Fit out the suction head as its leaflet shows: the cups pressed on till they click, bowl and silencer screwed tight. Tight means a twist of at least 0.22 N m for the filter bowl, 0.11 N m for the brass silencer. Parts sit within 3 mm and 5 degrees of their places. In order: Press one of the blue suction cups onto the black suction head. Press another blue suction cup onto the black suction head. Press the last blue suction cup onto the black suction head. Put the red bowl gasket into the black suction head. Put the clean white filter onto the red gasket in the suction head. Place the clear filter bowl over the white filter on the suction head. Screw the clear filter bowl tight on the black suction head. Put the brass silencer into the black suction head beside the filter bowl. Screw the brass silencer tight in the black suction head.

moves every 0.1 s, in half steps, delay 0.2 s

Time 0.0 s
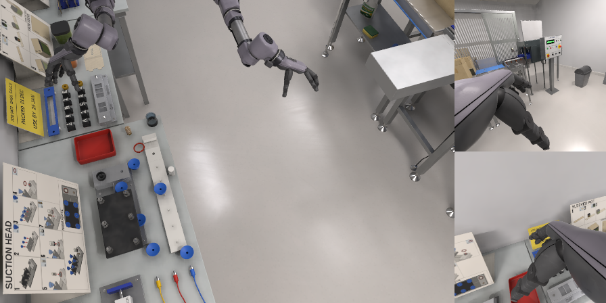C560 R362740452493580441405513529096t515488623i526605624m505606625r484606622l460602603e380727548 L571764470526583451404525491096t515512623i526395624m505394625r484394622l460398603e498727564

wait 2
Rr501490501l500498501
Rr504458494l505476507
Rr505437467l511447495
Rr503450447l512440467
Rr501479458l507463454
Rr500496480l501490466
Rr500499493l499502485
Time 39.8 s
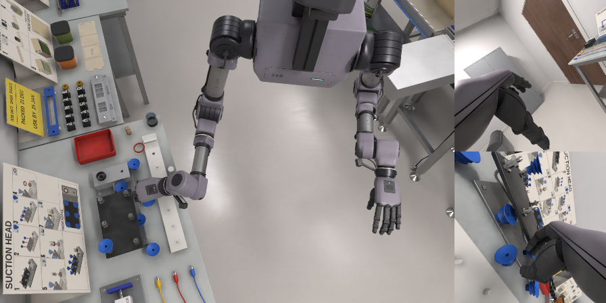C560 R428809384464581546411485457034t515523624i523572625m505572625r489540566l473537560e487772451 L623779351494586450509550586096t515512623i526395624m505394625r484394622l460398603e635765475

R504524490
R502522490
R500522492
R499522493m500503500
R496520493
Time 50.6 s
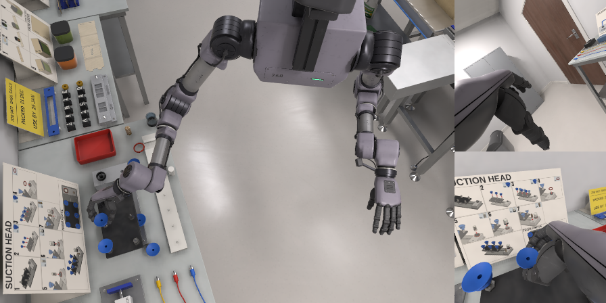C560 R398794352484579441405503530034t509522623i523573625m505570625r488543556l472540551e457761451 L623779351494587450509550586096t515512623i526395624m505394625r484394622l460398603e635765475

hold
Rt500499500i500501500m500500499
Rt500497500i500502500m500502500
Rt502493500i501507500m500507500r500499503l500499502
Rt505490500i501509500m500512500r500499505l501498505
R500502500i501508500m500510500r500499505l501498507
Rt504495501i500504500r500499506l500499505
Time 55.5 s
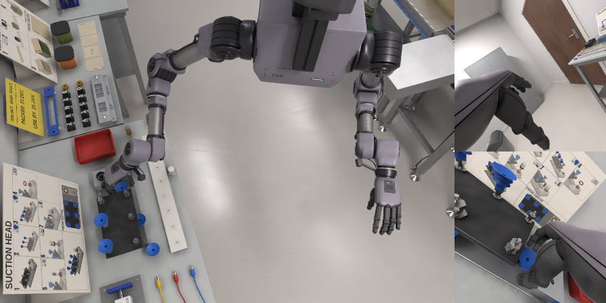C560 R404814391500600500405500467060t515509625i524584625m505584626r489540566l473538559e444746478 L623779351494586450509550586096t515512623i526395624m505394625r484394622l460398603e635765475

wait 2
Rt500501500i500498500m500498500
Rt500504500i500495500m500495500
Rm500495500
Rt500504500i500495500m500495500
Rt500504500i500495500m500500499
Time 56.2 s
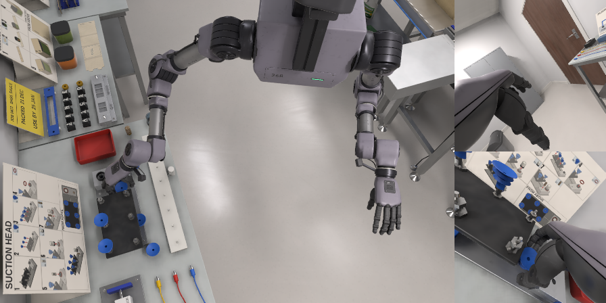C560 R404814391500600500405500467057t515510625i524582625m505582626r489540566l473538559e445747478 L623779351494586450509550586096t515512623i526395624m505394625r484394622l460398603e635765475

R501502501t500504500i500495500
Rt500504500i500495500m500501500
Rt500504500i500499500
Rt500504500
Rt500504500
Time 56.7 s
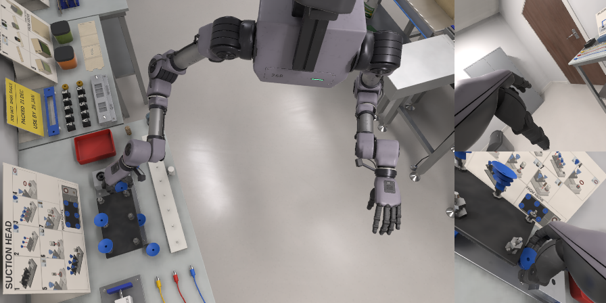C560 R403814391500600500405500467047t515517625i523577626m505581625r489540566l473538559e445747478 L623779351494586450509550586096t515512623i526395624m505394625r484394622l460398603e635765475

Rt500504500
Rt500504500i500499500
Rt500504500
Rt500504500
Rt500504499i500497500m500497500
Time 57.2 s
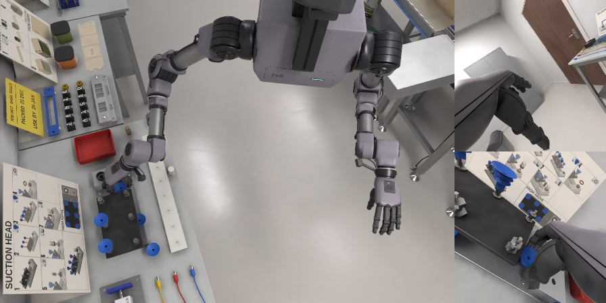C560 R404814391500600500405500467042t515522625i523578626m505581626r489540566l473538559e445747478 L623779351494586450509550586096t515512623i526395624m505394625r484394622l460398603e635765475

Rt501515496i499490499m500491498r500500498l500500498
Rt502526491i499484497m500486496r500500497
Rt503528490i499482496m500484495l500500497
Ri498481496m500484496r500500497
Rr500500497l500500498
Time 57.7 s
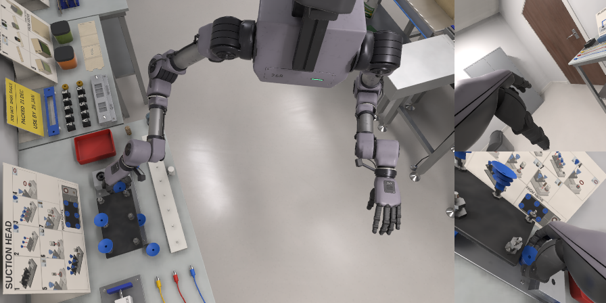C560 R403814391500600500405500467036t515527624i523577626m505579625r489540564l473538558e445747478 L623779351494586450509550586096t515512623i526395624m505394625r484394622l460398603e635765475

R506496503l500500498
R507488504r500501497l500500498
R505476509
R500466508t505527490m500486496r500501497l500501498
R497464508
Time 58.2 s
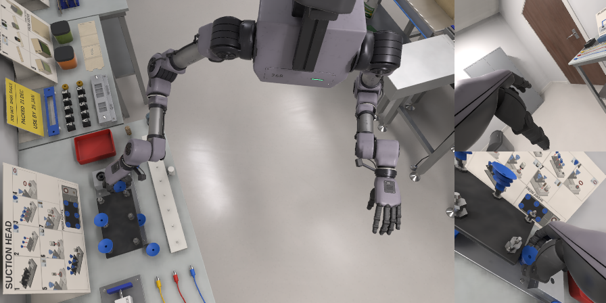C560 R404813391500600500405500467035t514527624i523576625m505578625r489541560l473538554e444746479 L623779351494586450509550586096t515512623i526395624m505394625r484394622l460398603e635765475

R498470507
R501480504r500501499l500501498
R500490503
hold
hold
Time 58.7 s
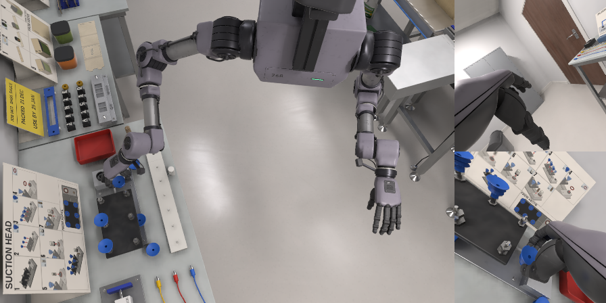C560 R404806393500600500405500468035t515527624i523576625m505577625r488542557l473539552e435735481 L623779351494586450509550586096t515512623i526395624m505394625r484394622l460398603e635765475

hold
R496482493500498503500
R492462486
R485444476497498506500
R477436470496498507500
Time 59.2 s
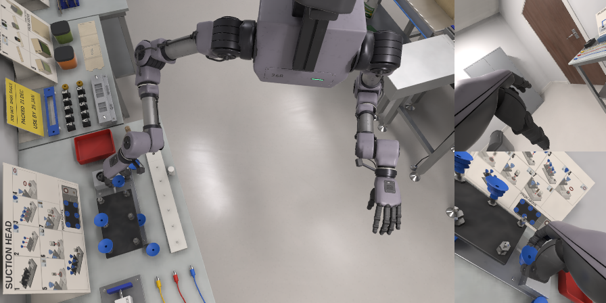C560 R404804393500600500406500467035t515527624i523576625m505577625r488543556l472540551e434733481 L623779351494587450509550586096t515512623i526395624m505394625r484394622l460398603e635765475

R474444461496496507500
R469460450497496506500
R467478443496496504500
R470490446496498504500
R470494451497498506500
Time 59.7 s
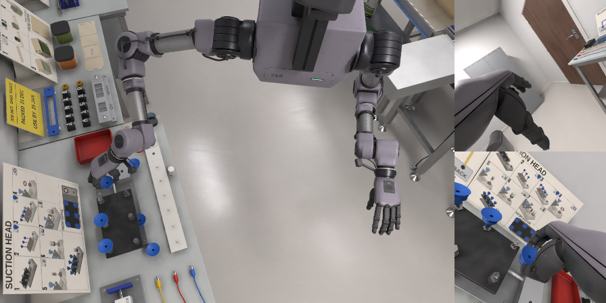C560 R397791384494600497407493465035t516527624i523576625m505577625r488543556l472540551e425720474 L622780351494586450509550586096t515512623i526395624m505394625r484394622l460398603e635765475

R480500464
R492502483498498504500
R497502497
hold
hold
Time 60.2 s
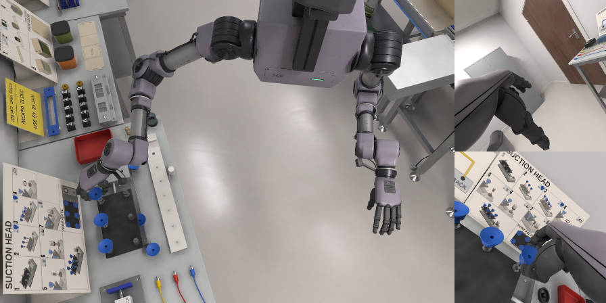C560 R392789373492599494408490463035t516527624i523576625m505577625r488543556l472540551e434738467 L623779351494586450509550586096t515512623i526395624m505394625r484394622l460398603e635765475

hold
R499510501499500499500
R496518504
R497520503
R499514501
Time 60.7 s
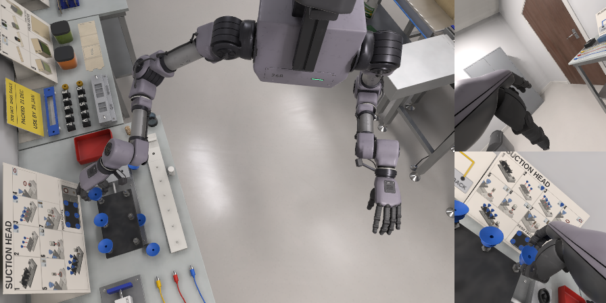C560 R391790374491599494408490463035t516527624i523576625m505577625r488543556l472540551e434738467 L623779351494586450509550586096t515512623i526395624m505394625r484394622l460398603e635765475

R500510500
hold
Rt503528490m500488497l500501500
R499500499
hold
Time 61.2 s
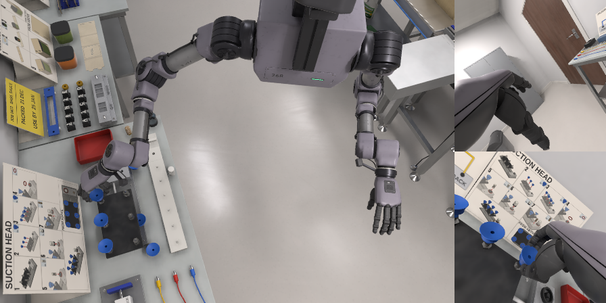C560 R391793374492599494408490463035t516527624i523576625m505577625r488543556l472540551e436741467 L623779351494586450509550586096t515512623i526395624m505394625r484394622l460398603e635765475

hold
R497506500
R499510501
R500514500
R497514500
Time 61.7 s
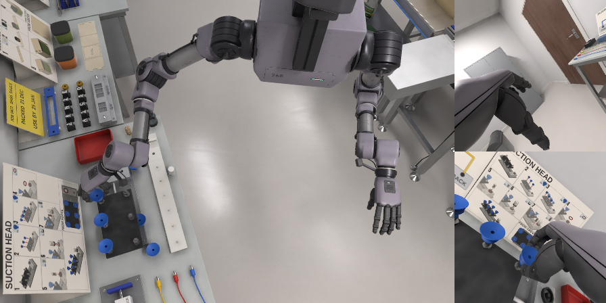C560 R391794374492599494408490463035t515527624i523576625m505577625r488543556l472540551e436741467 L623779351494586450509550586096t515512623i526395624m505394625r484394622l460398603e635765475

R499512501
hold
R499510501
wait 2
R499504501
R499498501
R499496501
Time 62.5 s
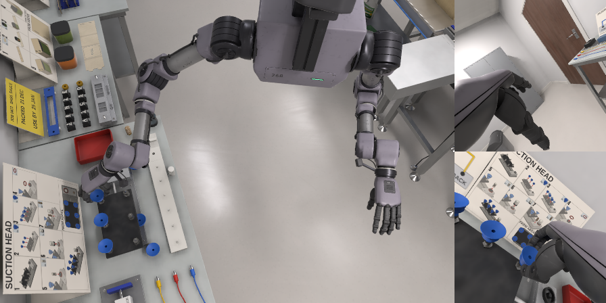C560 R391795374491599493408489463034t515526624i523574625m505576624r488543556l472540551e437743467 L623780351494586450509550586096t515512623i526395624m505394625r484394622l460398603e635765475

hold
hold
Rt503522493i499488497m500492498
Rt501508498i500496499m500497499
Rt500499500i500501500m500501500
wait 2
Rt500500499i500501500m500501500
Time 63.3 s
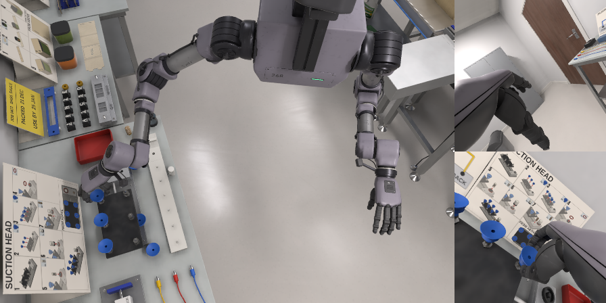C560 R391794374492599494408490463038t515524624i523577625m505578625r488543556l472540551e437742467 L623779351494586450509550586096t515512623i526395624m505394625r484394622l460398603e635765475

Rt500498500i500503500m500503500
Rt500491500i501507500m500508500r500499503l500499502
Rt500484500i501509500m500510500r500499505l501498505
Rt500485500i501510500m500511500r500499505l501497506
Ri501506500m500506500r500499505l500498505
Rt500497500i500502500m500502500r500499505l500500504
Ri500498500m500499500r500499504l500500502
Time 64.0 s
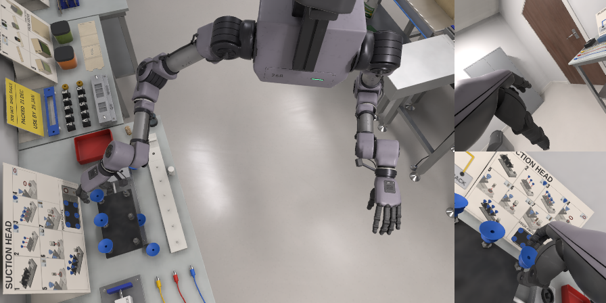C560 R391794374491599494408490463063t515509624i524587625m505588625r488541561l473538555e436742467 L623779351494586450509550586096t515512623i526395624m505394625r484394622l460398603e635765475

Rm500498500
Rm500497500
hold
hold
R500484500t500503500i500497500m500497500
R504466499497502500500t500505500i500498500m500499500
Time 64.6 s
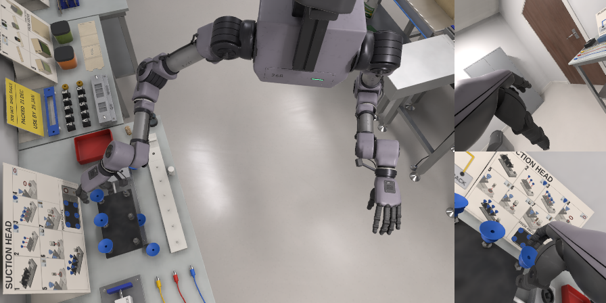C560 R391794374491599494408490463066t515506624i524587625m505588625r489540566l473537559e436742467 L623779351494586450509550586096t515512623i526395624m505394625r484394622l460398603e635765475

R521460491494512500500t500513500i500495500m500495500r500500498l500500499
R539468482490522501500t500501500i500499500m500499500r500500501l500500501
R553484471487530501500t500497500m500499500r500500501l500500501
R554496467487532501500r500500501
R556500466486534503500
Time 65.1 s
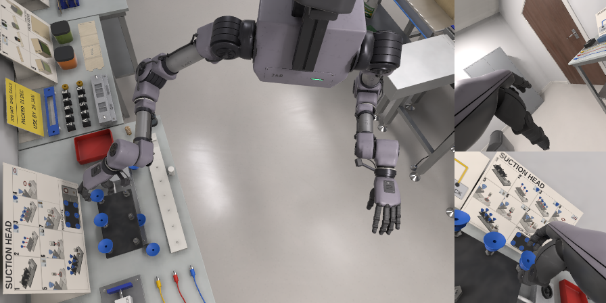C560 R396787371490599489404487473055t515514624i524583625m505584625r489540566l473537559e436741466 L623779351494586450509550586096t515512623i526395624m505394625r484394622l460398603e635765475

R559502466486534503500
R557502467486534503500
R557502467486534503500
R556500466486534503500
R559502466486534503500
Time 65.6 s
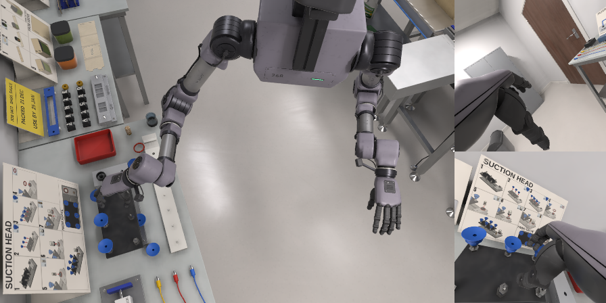C560 R410786363484597481401484504060t515509624i524584625m505585625r489540566l473537560e458761451 L623779351495586450509550586096t515512623i526395624m505394625r484394622l460398603e635765475

R554504467486534503500
R553506469486534503500
R553510469484534501500
R550514469484532501500
R549520470486532503500
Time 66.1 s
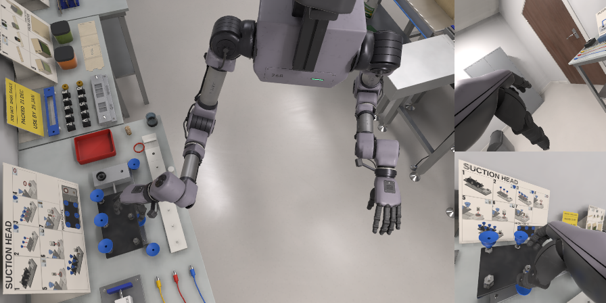C560 R424787354475593474408485536060t515509624i524584625m505585625r489540566l473537560e479768434 L623779351495586450509550586096t515512623i526395624m505394625r484394622l460398603e635765475

R547524471486534503500
R549528473486534503500
R546530473486532503500
R546534473486532503500
R543536473486532500500
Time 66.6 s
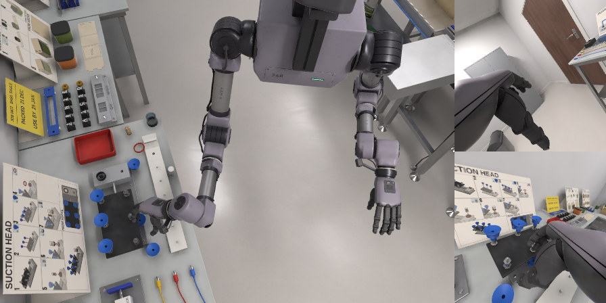C560 R436793346464589471424490564060t515509624i524584625m505585625r489540566l473537560e494767422 L623779351494586450509550586096t515512623i526395624m505394625r484394622l460398603e635765475

R542538474486532500500
R539536477487530501500
R530530482490524501500
R523522486492518500500
R511512492494510500500
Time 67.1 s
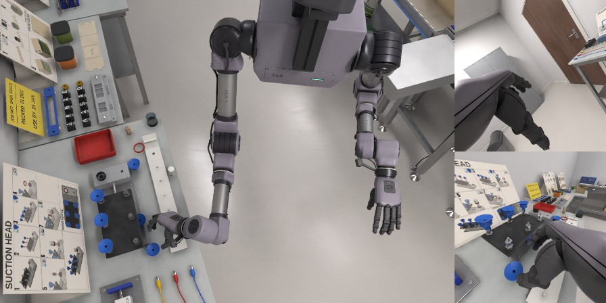C560 R447802340455585472444498583060t515509624i524584625m505585625r489540566l473537560e502762411 L623779351494586450509550586096t515512623i526395624m505394625r484394622l460398603e635765475

hold
hold
hold
R490506496
R482514490
R472524482
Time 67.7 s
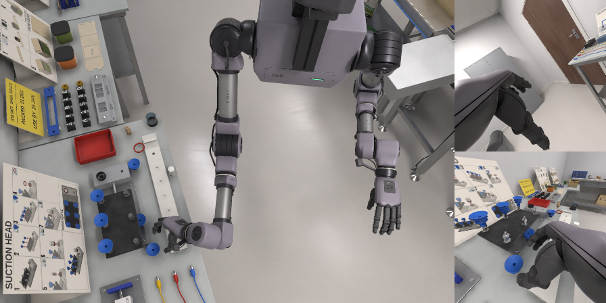C560 R449804338453584472450500586060t515509624i524584625m505585625r489540566l473537560e503760407 L623779351494586450509550586096t515512623i526395624m505394625r484394622l460398603e635765475

R468530481
R471534484
R478534488
R486534491
R492530494
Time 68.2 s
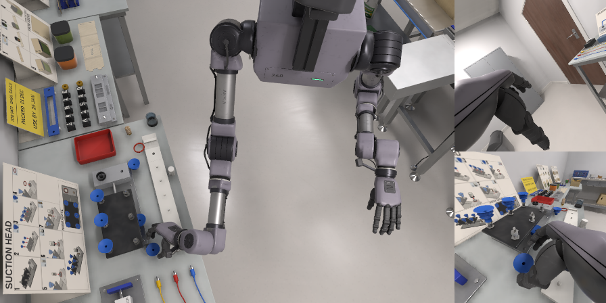C560 R442810334453584472450500586060t515509624i524584625m505585625r489540566l473537560e499755401 L623779351494586450509550586096t515512623i526395624m505394625r484394622l460398603e635765475

R496520496
hold
R500502500
hold
hold
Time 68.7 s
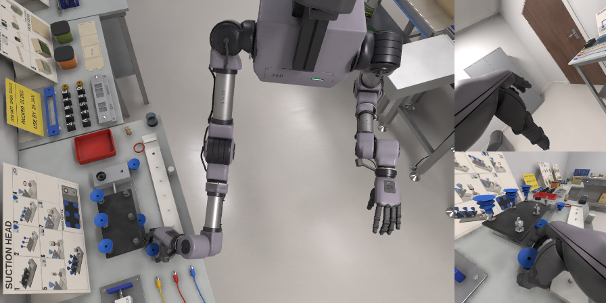C560 R440817333453584472450500586060t515509624i524584625m505585625r489540566l473537560e497751397 L623779351494586450509550586096t515512623i526395624m505394625r484394622l460398603e635765475

hold
Rt500503500i500498500m500498500
Rt500506500i500495500m500495500
hold
Rt500505500i500495500m500495500
Rt500504500i500495500m500495500
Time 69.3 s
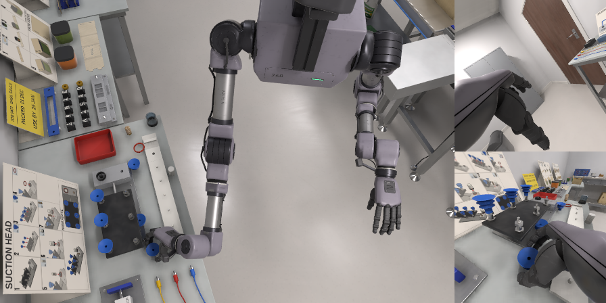C560 R440817333453584472450500586053t515513624i524581625m505581625r489540566l473537560e497751397 L623779351494586450509550586096t515512623i526395624m505394625r484394622l460398603e635765475

Ri500495500m500495500
Rt500503500i500495500m500495500
Rt500503500i500495500m500495500
Rt500504500i500495500m500495500
Rt500499500i500499500m500495500
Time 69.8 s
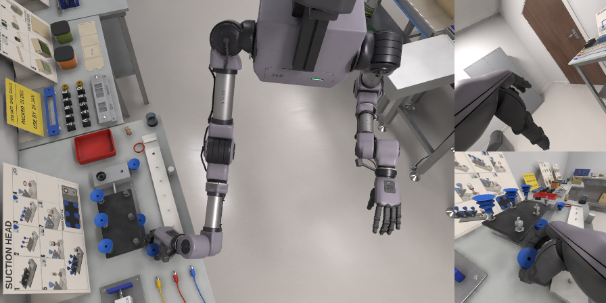C560 R440817333453584472450500586041t515518624i523574625m505574625r489540566l473537560e497751397 L623779351494586450509550586096t515512623i526395624m505394625r484394622l460398603e635765475

Rt500501500i500499500m500499500
Rt501513498i499494499m500496499r500500498l500500499
Rt502526494i499488497m500491496r500500497l500500497
Rt502527493i499486497m500489496r500500497
Rt502526493i499484496m500487495r500500497l500500497
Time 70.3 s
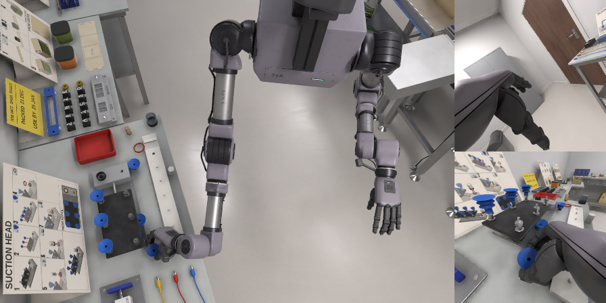C560 R440817333453584472450500586037t515520624i523572626m505571625r489540565l473537559e497751397 L623779351494586450509550586096t515512623i526395624m505394625r484394622l460398603e635765475

R500498500t503526493m500486496r500500497l500500498
R503486500t503527493i499484496r500500497l500500498
R507474499t503528492m500486495r500500497l500500498
R509462497500498500500i499484496r500501497l500501498
R507454499500492500500t503529491r500501497l500501498
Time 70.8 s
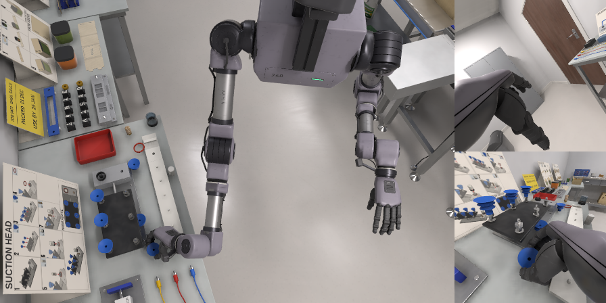C560 R440815333453584472450500586034t515521624i523571625m505570625r489540560l473537555e497752397 L623779351494586450509550586096t515512623i526395624m505394625r484394622l460398603e635765475

R503444500501482499500t504530491m500486495l500501498
R497436503503474500500i499483495m500485494r500501498l500501498
R493432504503468500500
R491432505501466499500
R489434505501466499500r500501500l500501499
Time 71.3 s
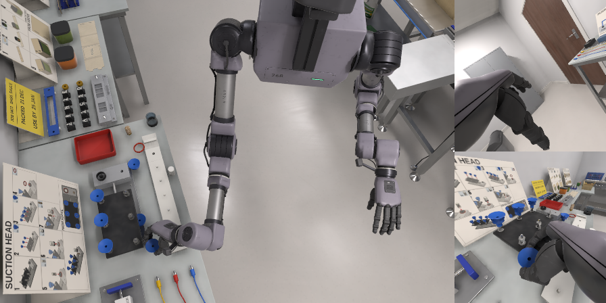C560 R441801333458585467438500578034t515521624i523571625m505570625r488542556l473539552e499758405 L623779351494587450509550586096t515512623i526395624m505394625r484394622l460398603e635765475

R487440504501466501500
R481444507503464500500
R473454509501466499500
R460472513501466499500
R452490516501466499500
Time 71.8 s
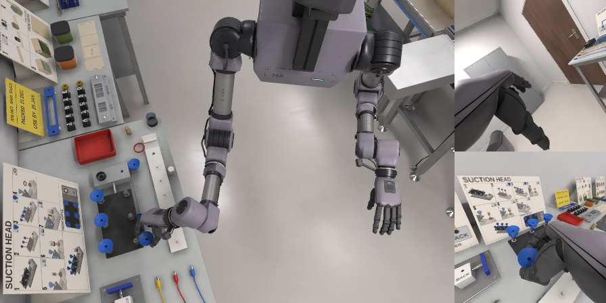C560 R438785334471586457417500555034t515521624i523571625m505570625r488543556l472540551e496764415 L623779351494587450509550586096t515512623i526395624m505394625r484394622l460398603e635765475

R453510517501466499500
R460524513500470500500
R474532508500474500500
R487528504500482500500
R494518503500490500500
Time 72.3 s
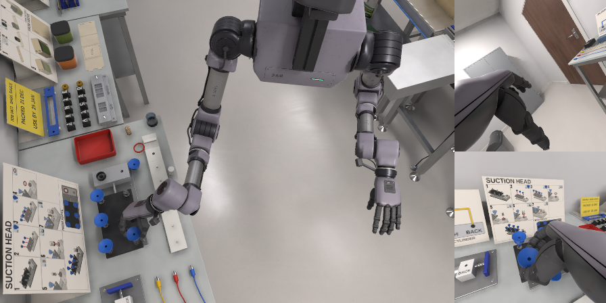C560 R428786337485586452404500529034t515521624i523570625m505570625r488543556l472540551e483767427 L623779351494587450509550586096t515512623i526395624m505394625r484394622l460398603e635765475

hold
hold
hold
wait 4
R497510497500500497500
R494518494
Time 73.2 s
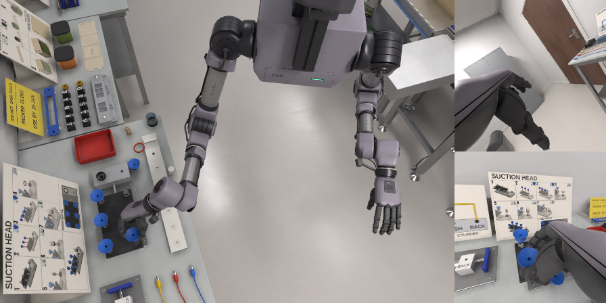C560 R427789338489587451403500523034t515521624i523570625m505570625r488543556l472540551e480768432 L623779351494586450509550586096t515512623i526395624m505394625r484394622l460398603e635765475

R496518496499500499500
R499514499
R501510501
hold
R500502500
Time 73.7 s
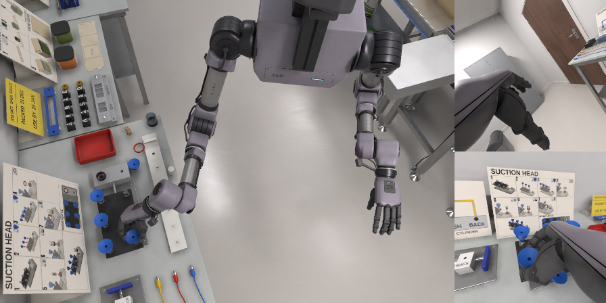C560 R426793337490586451403502523034t515521624i523570625m505570625r488543556l472540551e480768432 L623779351494586450509550586096t515512623i526395624m505394625r484394622l460398603e635765475

hold
R500500500
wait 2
R500506500
R500510500
R500514500
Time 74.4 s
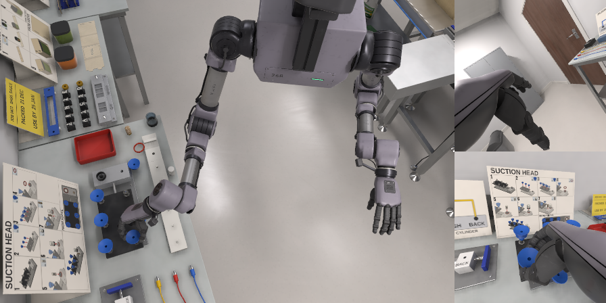C560 R426793337490586451403502523034t515521624i523570625m505570625r488543556l472540551e480768432 L623779351494586450509550586096t515512623i526395624m505394625r484394622l460398603e635765475

R500512500
hold
R500510500
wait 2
R500502500
R500496500t503531490i499485496m500487496
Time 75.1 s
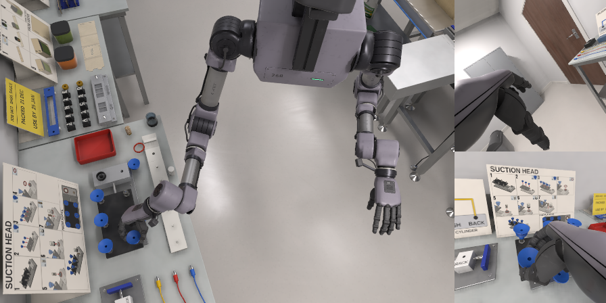C560 R426795337490586450403501523033t515521624i523570625m505569624r488543556l472540551e481768432 L623779351494586450509550586096t515512623i526395624m505394625r484394622l460398603e635765475

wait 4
Rt503523494i499488497m500489496
Rt501508499i500496499m500496499
Rt500499500i500501500m500501500
R500498500
Ri500501500m500501500
Rt500500499
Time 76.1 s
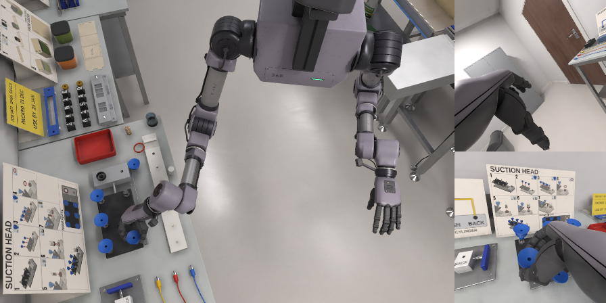C560 R426795337490586451403501523037t515519624i523572625m505571625r488543556l472540551e481768432 L623779351494586450509550586096t515512623i526395624m505394625r484394622l460398603e635765475

Rt500498500i500503500m500503500
Rt500495500i501507500m500507500r500499503l500499502
Rt501491500i501510500m500511500r500498506l500499504
Ri501509500m500510500r500497507l500499505
Rt500495500r500499505l500499505
Rr500500504l500499504
Rl500499503
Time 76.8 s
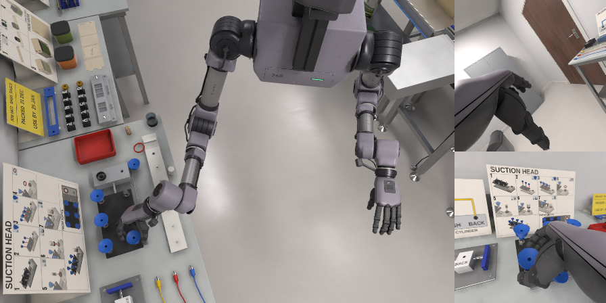C560 R426794337490586451403502523057t515511624i524582625m505582625r489540561l473539554e481768432 L623779351494586450509550586096t515512623i526395624m505394625r484394622l460398603e635765475

Rr500500502
Rl500500501
Rl500500501
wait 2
R500488503
R501474504
R501458510
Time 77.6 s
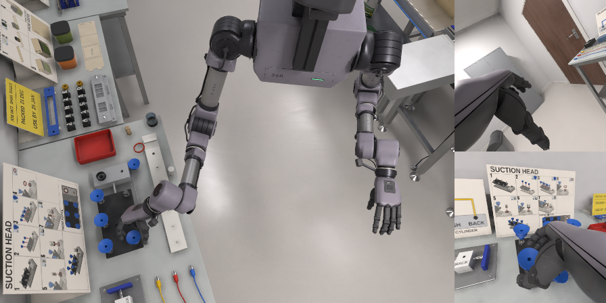C560 R426795337490586451403502523061t515509624i524584625m505584625r489540566l473538560e481768432 L623779351494586450509550586096t515512623i526395624m505394625r484394622l460398603e635765475

R503452511
R501458510
R501470507
R501484504
hold
